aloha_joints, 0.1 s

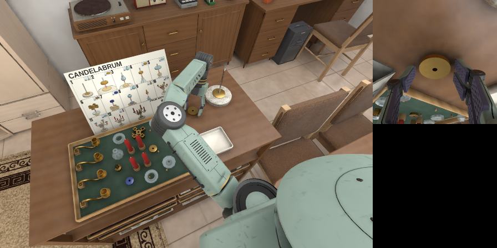R joints -31 109 101 80 68 105 -4, 743 -27 26, -28 25 -93, -67 -74 0, 67. Torso joints 615. Base. Camera 211 206 763, 52 -19 -83, -32 -95 2
[-0.539, 1.902, 1.762, 1.395, 1.184, 1.835, -0.064, 0.56, 0.615, 0.000, 0.000, 0.000]

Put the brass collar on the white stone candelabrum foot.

[-0.538, 1.902, 1.762, 1.395, 1.184, 1.835, -0.064, 0.41, 0.615, 0.000, 0.000, 0.000]
